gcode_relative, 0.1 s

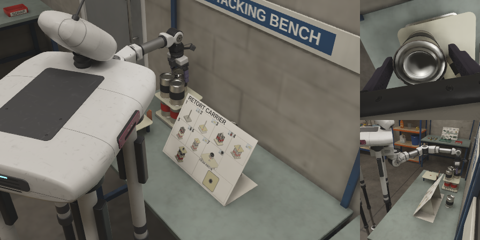R 930 -60 1012, 11 -8 -99, -58 -81 0, 96. Base. Camera -739 -572 2040, 77 24 -60, 29 -96 0

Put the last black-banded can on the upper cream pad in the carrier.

G91 G1 X-2.1 Y0.4 Z13.9
